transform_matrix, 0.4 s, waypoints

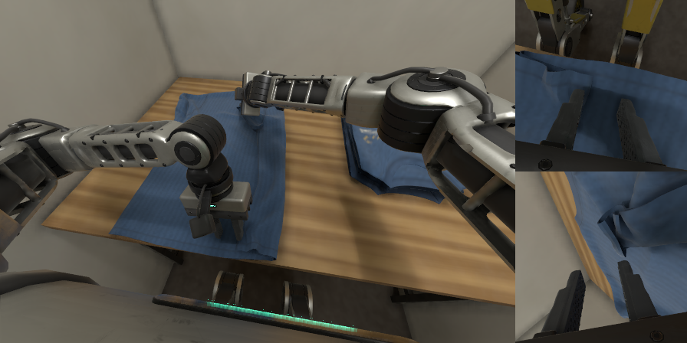R 665 137 83, 75 41 -52, -57 0 -82, 34. L 228 87 34, -26 -14 -96, 0 99 -14, 35. Base. Head 8 52. Camera 114 10 399, 61 9 -79, 14 -99 0
right matrix: 0.336 -0.574 0.747 0.665 -0.911 0.004 0.413 0.137 -0.240 -0.819 -0.521 0.083; gripper: 0.034
left matrix: -0.966 0.004 -0.260 0.228 0.041 0.990 -0.138 0.087 0.257 -0.144 -0.956 0.034; gripper: 0.035
base: 0.000 0.000 0.000
head: 0.140 0.909

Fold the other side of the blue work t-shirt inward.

right matrix: 0.153 -0.673 0.724 0.640 -0.908 0.193 0.371 0.112 -0.389 -0.714 -0.582 0.118; gripper: 0.038
left matrix: -0.986 0.009 -0.169 0.284 0.012 1.000 -0.017 0.080 0.169 -0.018 -0.986 0.070; gripper: 0.039
head: 0.140 0.908
